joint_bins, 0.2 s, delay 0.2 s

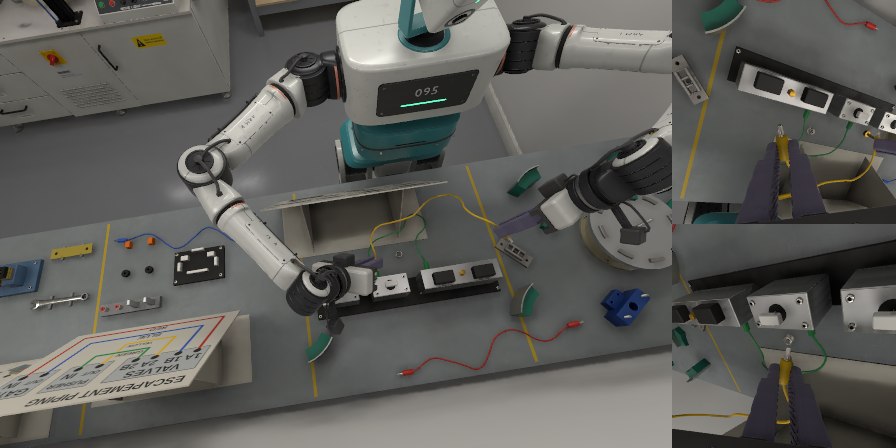R joints 97 48 -103 86 -44 80 -132, 433 -150 149, -33 55 -77, -37 -82 -43, 11. L joints 120 43 -104 100 -53 79 -99, 431 120 255, -7 -34 -94, 47 -84 27, 11. Torso joints 387. Base. Camera 624 -224 894, -38 -1 -93, 14 99 -6

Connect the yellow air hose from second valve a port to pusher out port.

122 126 128 135 121 117 119 1 117 123 124 136 117 113 120 0 128 128 128 128
